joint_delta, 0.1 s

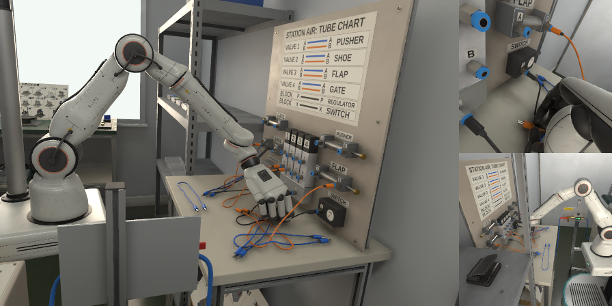R joints 10 29 103 -71 46 115, 689 -226 861, 28 1 -96, 5 -100 1, 0, tips 24 52 155, 25 84 157, 9 62 105, -14 57 94, -30 56 85. Torso joints 469. Base. Camera 74 -988 1311, 46 85 -24, 88 -46 8

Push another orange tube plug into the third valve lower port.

R500501501501499501501t500504500i499500500m500500500r500500500l500500500 B500500500
